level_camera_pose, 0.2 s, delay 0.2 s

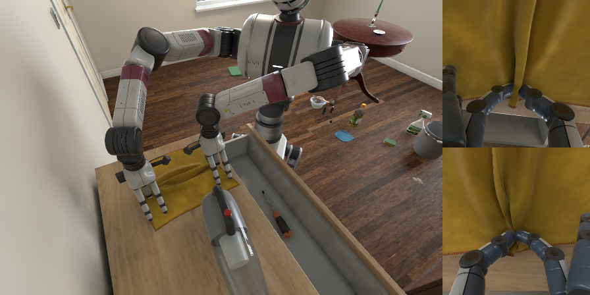R -238 625 394, 0 100 0, 52 0 -85, 0, tips 0 -10 145, 23 89 140, 0 6 147, -23 89 140. L -35 625 519, 0 100 0, -52 0 85, 0, tips 0 10 144, 23 -85 142, 0 -7 146, -23 -85 142. Camera 826, 0 73 69, 100 0 0
R441656349500600500552500415000t500500500i500500500m500500500r500500500 L491656380500600500448500585000t500500500i500500500m500500500r500500500

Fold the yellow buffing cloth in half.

R441650348501600499553499415000t500529483i500501500m500460469r500501500 L491650380501600498447502585000t500473485i500503501m500540471r500503501
